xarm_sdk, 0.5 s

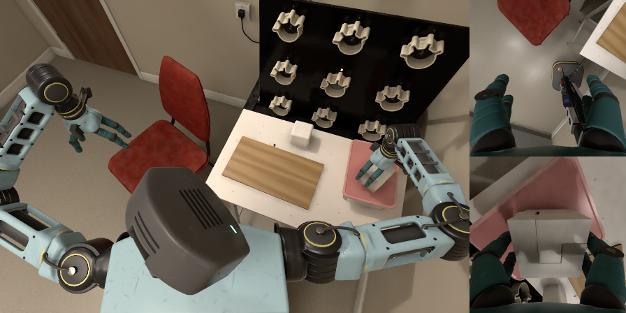R 387 -549 121, 0 0 -100, -60 80 0, 101, tips 19 -59 131, 19 58 131, -19 58 132, -19 -59 131. L 399 290 411, 0 0 -100, 0 -100 0, 112, tips 19 66 131, 19 -66 131, -19 -66 131, -19 66 131. Base. Camera -26 -112 1020, 49 5 -87, -4 -100 -8
right.set_servo_cartesian([387.0, -549.1, 121.5, 179.8, 0.1, -143.0])
right.set_gripper_position(767)
right.move_thumb(18.6, -58.8, 131.1)
right.move_index(18.6, 58.2, 131.4)
right.move_middle(-18.6, 58.3, 131.6)
right.move_ring(-18.6, -58.6, 131.4)
left.set_servo_cartesian([399.4, 289.6, 411.0, 180.0, 0.1, 0.0])
left.set_gripper_position(850)
left.move_thumb(18.6, 66.1, 131.0)
left.move_index(18.6, -66.1, 131.0)
left.move_middle(-18.6, -66.1, 131.0)
left.move_ring(-18.6, 66.1, 131.0)
base.move(0.0, 0.0, 0.0)

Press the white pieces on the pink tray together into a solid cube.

right.set_servo_cartesian([386.8, -548.4, 118.9, 179.9, 0.1, -143.0])
right.set_gripper_position(740)
right.move_thumb(18.6, -52.7, 131.1)
right.move_index(18.6, 52.8, 131.4)
right.move_middle(-18.6, 52.8, 131.5)
right.move_ring(-18.6, -53.2, 131.4)
left.set_servo_cartesian([399.0, 289.7, 411.1, 179.9, 0.1, 0.0])
base.move(0.1, 0.1, 0.0)
